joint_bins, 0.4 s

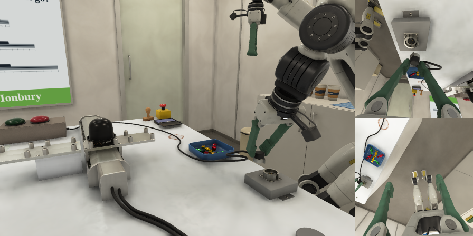R joints 159 -6 -90 92 -84 38 -170, 428 69 361, 0 0 -100, 0 -100 0, 124. L joints 17 125 -49 122 6 20 -118, 369 519 95, 29 -41 -87, 83 56 1, 24. Torso joints 405. Camera 360 1155 330, 35 -91 -24, -93 -36 -1

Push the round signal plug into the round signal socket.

128 128 128 128 128 128 128 255 119 132 134 131 124 138 101 24 128
